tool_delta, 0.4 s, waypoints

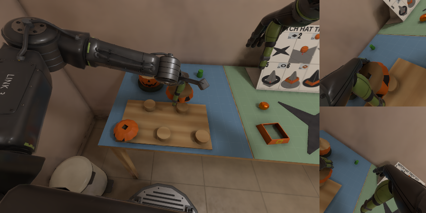R 287 220 375, 0 100 0, 15 0 99, 96, tips 15 -12 123, 21 106 124, 4 106 125, -13 107 122, -28 104 102. L 84 420 402, 2 100 5, -45 5 -89, 96, tips 16 14 121, 21 -111 121, 4 -108 125, -12 -106 122, -28 -102 104. Base. Camera 516, 0 79 62, 100 0 0

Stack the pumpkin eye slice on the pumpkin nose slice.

R501500500500500500500 L426463452499501508497t497494501i500508503m500507502r500501501l500498499
